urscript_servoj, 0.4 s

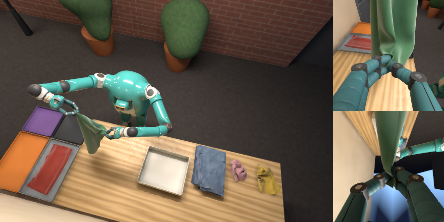R joints 121 54 -46 46 -48 100 50, 465 -112 1485, 7 83 -55, -100 2 -9, 0, tips 0 -4 146, 12 2 147, -12 2 147. L joints 75 55 -34 102 -66 64 -114, 455 16 1203, 7 -86 -50, -100 -8 0, 0, tips 0 4 145, 12 -3 146, -12 -3 146. Torso joints 487. Base. Camera 854 498 2483, -48 -7 -87, -24 97 5
servoj([2.1141, 0.9491, -0.8025, 0.8090, -0.8353, 1.7469, 0.8713]) # right
rq_move(255) # right
set_thumb([0.000, -0.004, 0.146]) # right
set_index([0.012, 0.002, 0.147]) # right
set_middle([-0.012, 0.002, 0.147]) # right
servoj([1.3087, 0.9580, -0.5925, 1.7847, -1.1518, 1.1230, -1.9934]) # left
rq_move(255) # left
set_thumb([0.000, 0.004, 0.145]) # left
set_index([0.012, -0.003, 0.146]) # left
set_middle([-0.012, -0.003, 0.146]) # left
set_torso([0.487])
set_base([0.000, 0.000, 0.0000])

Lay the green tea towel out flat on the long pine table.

servoj([2.1224, 0.9377, -0.8030, 0.7899, -0.8341, 1.7508, 0.8711]) # right
set_thumb([0.000, 0.022, 0.128]) # right
set_index([0.012, -0.021, 0.134]) # right
set_middle([-0.012, -0.017, 0.135]) # right
servoj([1.3065, 0.9443, -0.6182, 1.7998, -1.1777, 1.0902, -1.9819]) # left
set_thumb([0.000, -0.022, 0.129]) # left
set_index([0.012, 0.017, 0.135]) # left
set_middle([-0.012, 0.017, 0.135]) # left
